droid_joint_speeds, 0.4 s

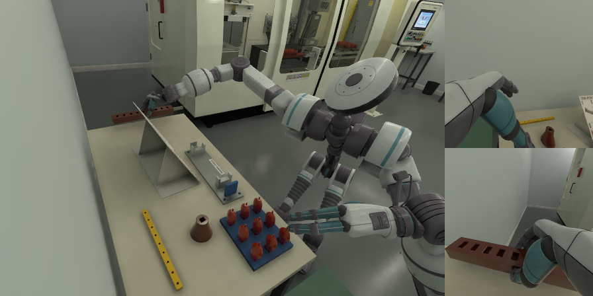R joints 86 111 -70 91 48 -57 124, 451 -1021 76, 42 -28 -87, -34 -93 13, 44, tips 21 25 153, 34 90 154, 9 89 154. L joints 86 38 -14 118 76 -71 44, 712 99 321, 8 -75 -65, -89 24 -39, 119, tips 21 14 152, 30 -130 154, 6 -130 154. Torso joints 311. Base. Camera 1157 138 769, -65 -49 -58, -65 75 9

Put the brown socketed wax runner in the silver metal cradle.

[0.00, -0.01, 0.00, -0.01, 0.00, 0.00, 0.00, 0.75, 0.000, 0.000, 0.000, 0.000, 0.000, 0.000, 0.000, 0.000, 0.000, 0.00, 0.00, -0.01, 0.00, 0.00, 0.00, 0.00, 0.00, 0.000, 0.000, 0.000, 0.000, 0.000, 0.000, 0.000, 0.000, 0.000, 0.000, -0.031, 0.089, -0.092]
